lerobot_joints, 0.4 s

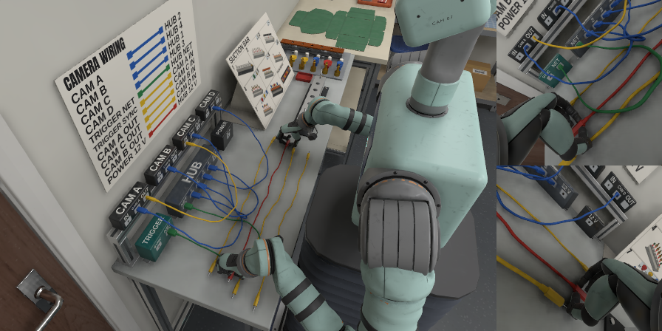R joints -19 24 2 126 40 -79 34, 317 -327 -3, 0 1 -100, 100 -6 0, 3, tips 14 28 90, 15 49 91, 6 37 62. L joints -13 23 -22 130 23 -87 55, 312 205 -3, 0 0 -100, -100 -1 0, 2, tips 14 -27 90, 15 -49 91, 6 -36 62. Torso joints 330. Base. Camera 130 573 829, 24 -65 -72, -93 -35 0
{"right_j1.pos": -18.9, "right_j2.pos": 24.0, "right_j3.pos": 1.7, "right_j4.pos": 126.1, "right_j5.pos": 40.1, "right_j6.pos": -78.6, "right_j7.pos": 34.1, "right_grip.pos": 3, "right_thumb_x.pos": 14.3, "right_thumb_y.pos": 27.6, "right_thumb_z.pos": 90.3, "right_index_x.pos": 15.3, "right_index_y.pos": 48.9, "right_index_z.pos": 91.2, "right_middle_x.pos": 5.6, "right_middle_y.pos": 36.7, "right_middle_z.pos": 62.0, "left_j1.pos": -13.2, "left_j2.pos": 23.1, "left_j3.pos": -22.5, "left_j4.pos": 130.3, "left_j5.pos": 22.8, "left_j6.pos": -87.4, "left_j7.pos": 55.3, "left_grip.pos": 3, "left_thumb_x.pos": 14.3, "left_thumb_y.pos": -27.4, "left_thumb_z.pos": 90.3, "left_index_x.pos": 15.4, "left_index_y.pos": -48.6, "left_index_z.pos": 91.1, "left_middle_x.pos": 5.7, "left_middle_y.pos": -36.5, "left_middle_z.pos": 61.9, "t1.pos": 329.7, "forward.pos": 0.0, "left.pos": 0.0, "turn_left.pos": 0.0}

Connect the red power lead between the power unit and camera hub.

{"right_j1.pos": -18.6, "right_j2.pos": 24.5, "right_j3.pos": 2.4, "right_j4.pos": 128.2, "right_j5.pos": 41.9, "right_j6.pos": -81.6, "right_j7.pos": 35.7, "right_grip.pos": 0, "right_thumb_x.pos": 17.7, "right_thumb_y.pos": 46.5, "right_thumb_z.pos": 78.8, "right_index_x.pos": 19.2, "right_index_y.pos": 31.7, "right_index_z.pos": 79.9, "right_middle_x.pos": 5.6, "right_middle_y.pos": 36.7, "right_middle_z.pos": 57.3, "left_j1.pos": -12.9, "left_j2.pos": 22.5, "left_j3.pos": -21.7, "left_j4.pos": 132.3, "left_j5.pos": 24.6, "left_j6.pos": -90.7, "left_j7.pos": 55.4, "left_grip.pos": 0, "left_thumb_x.pos": 17.5, "left_thumb_y.pos": -47.1, "left_thumb_z.pos": 78.7, "left_index_x.pos": 19.8, "left_index_y.pos": -30.7, "left_index_z.pos": 79.5, "left_middle_x.pos": 5.7, "left_middle_y.pos": -36.5, "left_middle_z.pos": 57.2, "t1.pos": 329.6, "forward.pos": 0.0, "left.pos": 0.0, "turn_left.pos": 0.0}
